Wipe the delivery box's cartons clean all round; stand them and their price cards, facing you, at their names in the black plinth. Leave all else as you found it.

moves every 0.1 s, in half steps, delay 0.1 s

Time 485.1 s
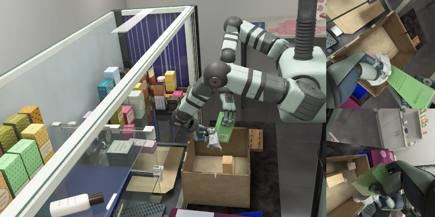C529 R547692553472596502521508403038t515513605i517564605m503564605r490563603e571612636 L533702551593531520536412469000t508461603i518460605m503454609r490462602e536611499

L520454503
L518456503
L516456501
L516462501
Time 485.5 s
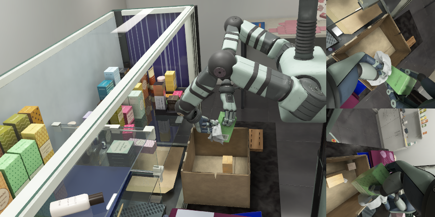C529 R548692553472596502521508403038t515513605i518564605m503564605r490563603e571612636 L536692552593531519536412469000t508461603i518460605m503454609r490462602e540603497

L506494502
L494526500
L488542501
L486546501
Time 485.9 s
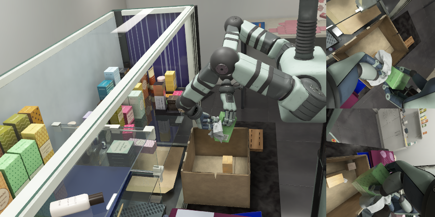C529 R548692553472596502521508403038t515513605i518564605m503564605r490563602e571613636 L536692552593531519536412469000t508461603i518460605m503454609r490462602e539606498

L486544501
L486542501
L488542499
L490536499
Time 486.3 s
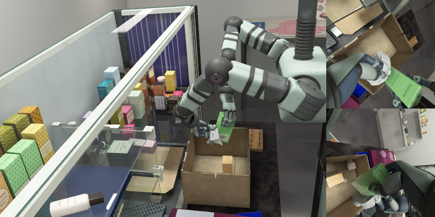C529 R547692553472596502521508403038t515513605i517564605m503564605r490563602e571612636 L532702553593531519535412469000t508461603i518460605m503454609r490462602e535615500

L500504502
L512472501
L518456501
L520454501
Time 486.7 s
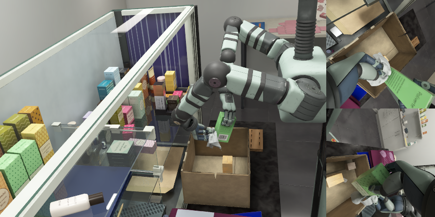C529 R547692553472596502521508403038t515513605i517564605m503564605r490563602e571612636 L532702553593531519536412469000t508461603i518460605m503454609r490462602e536612499

L520454503
L518456503
L516456501
L514458501
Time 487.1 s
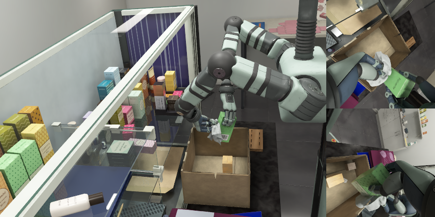C529 R548692553472596502521508403038t515513605i517564605m503564605r490563602e571612636 L536692554593531519536412469000t508461603i518460605m503454609r490462602e540604497

L498468496
L475478492
L463482491
L465486493
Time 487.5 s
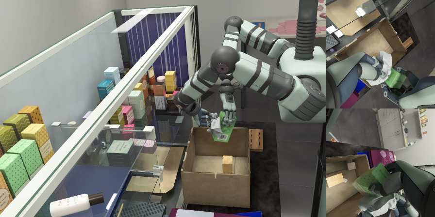C529 R548692553471596502521508403038t515513605i517564605m503564605r490563602e571612636 L533685553593531519536412469000t508461603i518460605m503454609r490462602e540603495

L479492493
hold
hold
L504498500
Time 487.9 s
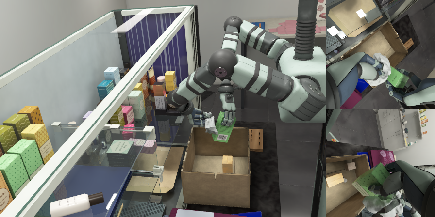C529 R547692553472596502521508403038t515513605i517564605m503564605r490563602e571612636 L529684552593531519536412469000t508461603i518460605m503454609r490462602e539604494

hold
hold
R500500498 L500500500
L500500498
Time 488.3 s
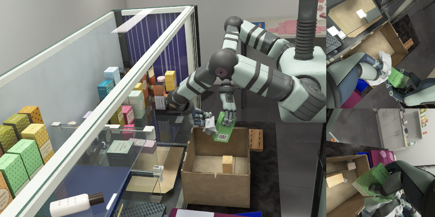C529 R547692553472596502521508403038t515513605i517564605m503564605r490563602e571613636 L529684552593531519536412469000t508461603i518460605m503454609r490462602e539604494

hold
hold
L502498500
hold
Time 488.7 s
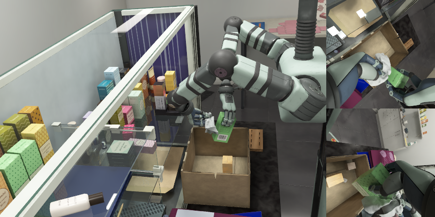C529 R547692553472596502521508403038t515513605i517564605m503564605r490563602e571613636 L529684552593531519536412469000t508461603i518460605m503454609r490462602e539604494

hold
hold
hold
hold
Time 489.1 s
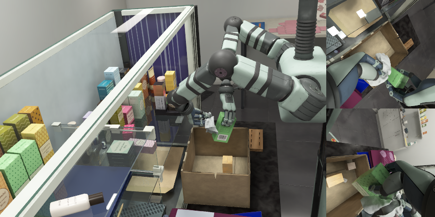C529 R547692553472596502521508403038t515513605i517564605m503564605r490563602e571613636 L529684552593531519536412469000t508461603i518460605m503454609r490462602e539604494

hold
hold
hold
hold
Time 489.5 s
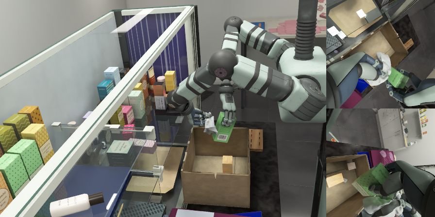C529 R547692553472596502521508403038t515513605i517564605m503564605r490563602e571613636 L529684552593531519536412469000t508461603i518460605m503454609r490462602e539604494

Rt500534489
hold
hold
hold
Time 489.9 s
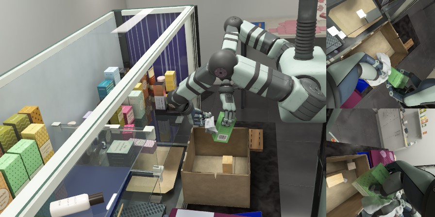C529 R547692553472596502521508403038t515513605i517564605m503564605r490563602e571613636 L529684552593531519536412469000t508461603i518460605m503454609r490462602e539604494

hold
hold
hold
hold
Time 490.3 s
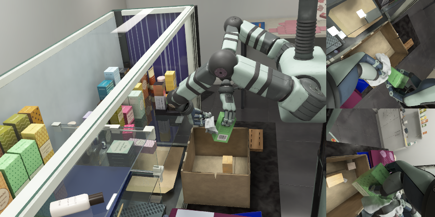C529 R547692553472596502521508403038t515513605i517564605m503564605r490563602e571613636 L529684552593531519536412469000t508461603i518460605m503454609r490462602e539604494

hold
hold
hold
hold
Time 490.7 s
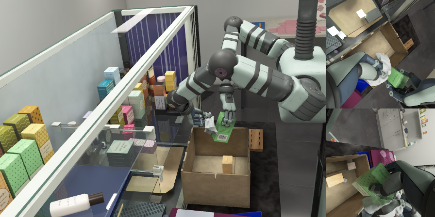C529 R547692553472596502521508403038t515513605i517564605m503564605r490563602e571613636 L529684552593531519536412469000t508461603i518460605m503454609r490462602e539604494

hold
hold
hold
hold
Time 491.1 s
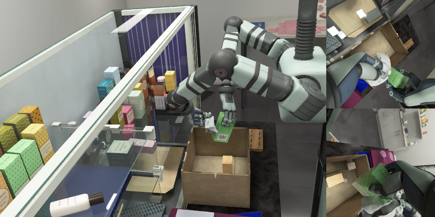C529 R547692553472596502521508403038t515513605i517564605m503564605r490563602e571613636 L529684552593531519536412469000t508461603i518460605m503454609r490462602e539604494

hold
hold
R503496512 L501502486
R504492526500502500500 L498508472
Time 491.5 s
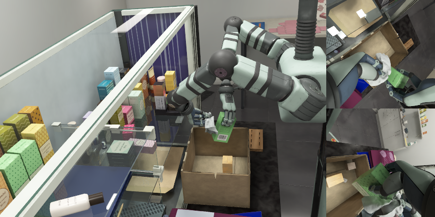C529 R547692553472596502521508403038t515513605i517564605m503564605r490563602e572613637 L529684552593531519536412469000t508461603i518460605m503454609r490462602e539604494

R501488544502512498500 L495512454500498500500
R496482560504526498500 L489514437498492498500
R485478573504544496500 L484514425492480495500
R474476582504560494500 L480514421485468489500
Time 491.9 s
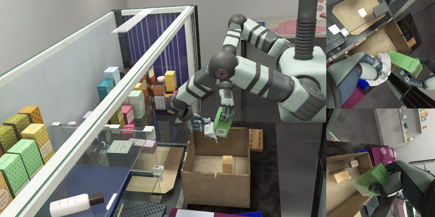C529 R546689565474596507507509401038t515513605i517564605m503564605r490563602e582611645 L526687541592530524536411472000t508461603i518460605m503454609r490462602e539604487

R466472585504572494500 L477508428479452484500
R462468583502582494500e544494525 L475504434472438480500
R464464581496584496500 L479502437468430476500
R466460583490586501500 L485502437468426470500
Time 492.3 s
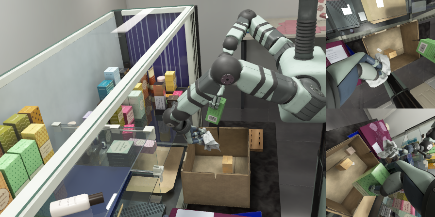C529 R539683584487597519452511413038t515513605i517564605m503564605r490563602e593610652 L520689526580525554528404503000t508461603i518461605m503454609r490462602e541603474

R470454582486584505500 L493504436467426466500e516496447
R474452580482584507500 L499504434467428464500
R478452578477582510500 L505506435469430464500
R477452576475578512500 L511508437471432464500
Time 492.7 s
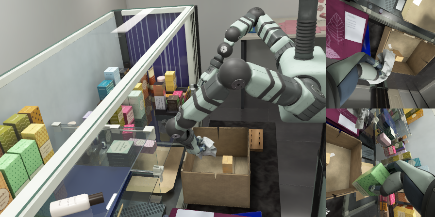C529 R532673603494599512408500460038t515513605i517564605m503564605r490563602e604610656 L517690513547527584492406534000t508461603i518461604m503454609r490462602e546601461

R469456568477566514500 L514508445476442468500
R458464559481552513500 L513506457482456473500
R439478547487536509500e480502495 L508504471487472481500
R422488536492520505500 L505502486493484488500
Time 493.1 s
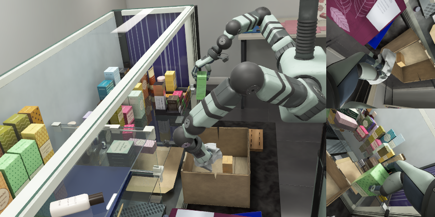C529 R524664617487599499401487506038t514513605i517564605m503564605r490563602e606611657 L518692502517535592456419539000t508461603i518461604m503454609r490462602e550601453

R410496529496510502500
R405498523 L502498498
R411498519
R419498516 L504498500500500500500
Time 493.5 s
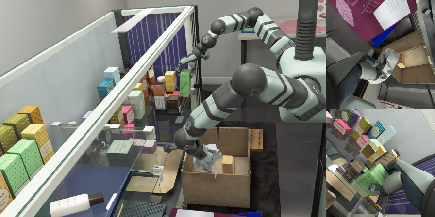C529 R503664623486599497402487514038t514513605i517564605m503564605r490563602e594608651 L518692501514536592452421538000t508461603i518461604m503454609r490462602e551601452

R431500513
R441500510500498500500
R454498505496498500500
R464498499492498503500
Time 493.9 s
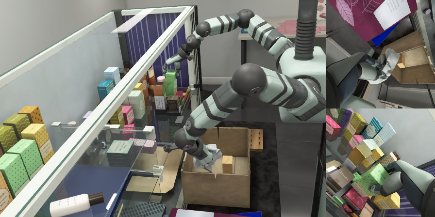C529 R488664626487599496402487513038t514513605i517564605m503564605r490563602e584609645 L518692501514536592451421538000t508461603i518461604m503454609r490462602e551601452

R477500494490498503500
R487502493490498505500 L504498500
R495508492492500505500
R501514492496500504500
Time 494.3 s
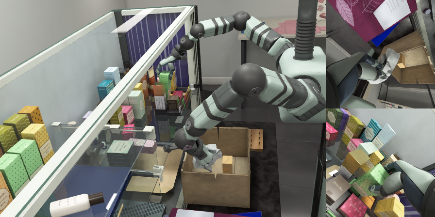C529 R483665625485598489402486513038t514513605i517564605m503564605r490563602e582611645 L518692501514536592452421538000t508461603i518461604m503454609r490462602e551601452

R504520494e494520506
R502520498498500502500
R502514500
R504506500500500500500
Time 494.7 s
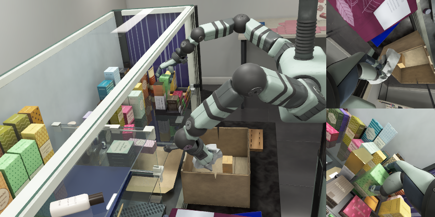C529 R482670624483598487402485513038t514513605i517564605m503564605r490563602e581614647 L518692501514536592452421538000t508461603i518461604m503454609r490462602e551601452

R504502500
hold
hold
hold
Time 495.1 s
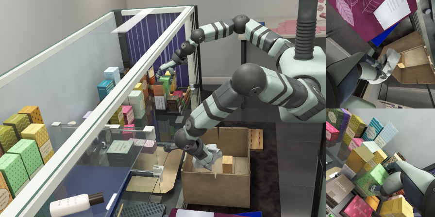C529 R482670624483598488402485513038t514513605i517564605m503564605r490563602e581614647 L518692501514536592452421538000t508461603i518461604m503454609r490462602e551601452

hold
R504498500t502534489
hold
hold
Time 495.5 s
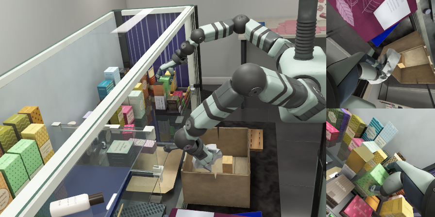C529 R482671624483598488402485513038t515513605i517564605m503564605r490563602e581614647 L518692501514536592452421538000t508461603i518461604m503454609r490462602e551601452

hold
hold
hold
hold
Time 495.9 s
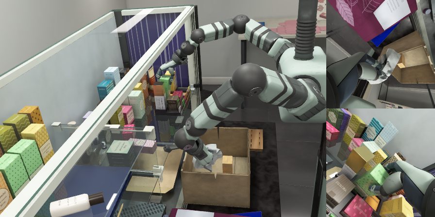C529 R483670624483598488402485513038t515513605i517564605m503564605r490563602e581614647 L518692501514536592452421538000t508461603i518461604m503454609r490462602e551601452

hold
hold
hold
hold
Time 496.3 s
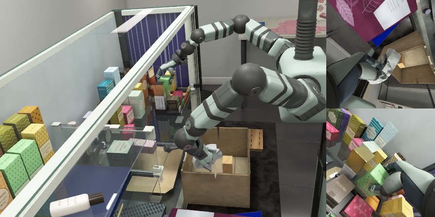C529 R483670624483598488402485513038t515513605i517564605m503564605r490563602e581614647 L518692501514536592452421538000t508461603i518461604m503454609r490462602e551601452

hold
hold
hold
R504498500
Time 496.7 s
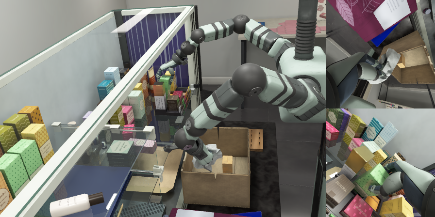C529 R483670624483598488402485513038t515513605i517564605m503564605r490563602e581614647 L518692501514536592452421538000t508461603i518461604m503454609r490462602e551601452

R506498500500500502500
R508498501502502504500
R510500503
R510500503
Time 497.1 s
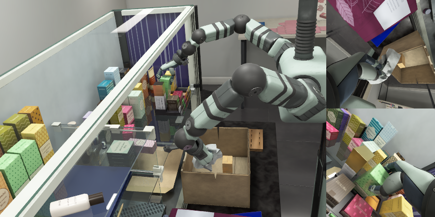C529 R484671624482598489402483514038t515513605i517564605m503564605r490563602e583614648 L518692501514536592452421538000t508461603i518461604m503454609r490462602e551601452

R508498503
R504498502502500498500
R500500498504500494500
R496500496503500490500
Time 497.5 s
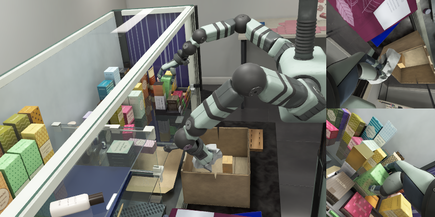C529 R484671625484598490402485513038t515513605i517564605m503564605r490563602e582614647 L518692501514536592452421538000t508461603i518461604m503454609r490462602e551601452

R492500497503500488500
R492500495503500488500
R494502496503502490500
R494502496503502492500
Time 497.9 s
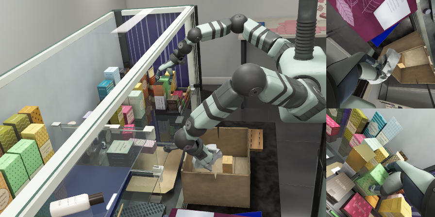C529 R482671624492599492401493514038t515513605i517564605m503564605r490563602e577612642 L518692501514536592452421538000t508461603i518461604m503454609r490462602e551601452

R494500496503500490500
R496500496503500492500
R498504496504500494500
R500506498
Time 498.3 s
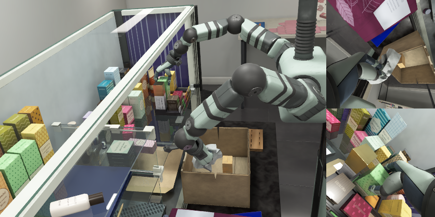C529 R480672623498600495401499514038t515513605i517564605m503564605r490563602e573611637 L518692501514536592452421538000t508461603i518461604m503454609r490462602e551601452

R500506498
R500506498
R502504500
R502502500
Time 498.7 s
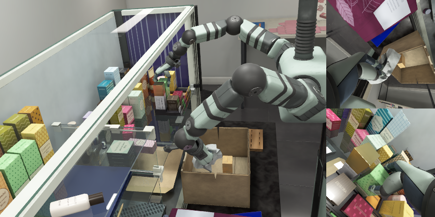C529 R479674623499600495401499514038t515513605i517564605m503564605r490563602e572612636 L518692501514536592452421538000t508461603i518461604m503454609r490462602e551601452

hold
hold
hold
hold
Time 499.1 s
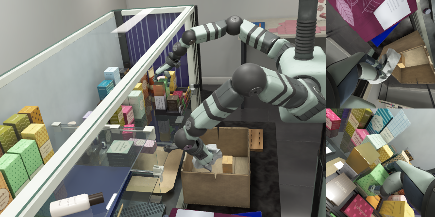C529 R479674623499600495401499514038t515513605i517564605m503564605r490563602e572612636 L518692501514536592452421538000t508461603i518461604m503454609r490462602e551601452

hold
hold
hold
hold
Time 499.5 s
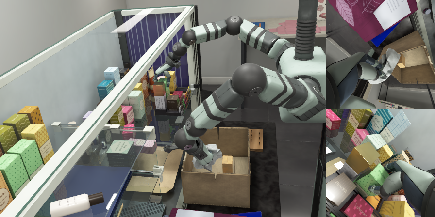C529 R479674623499600495401499514038t515513605i517564605m503564605r490563602e571612636 L518692501514536592452421538000t508461603i518461604m503454609r490462602e551601452

hold
hold
hold
hold
hold
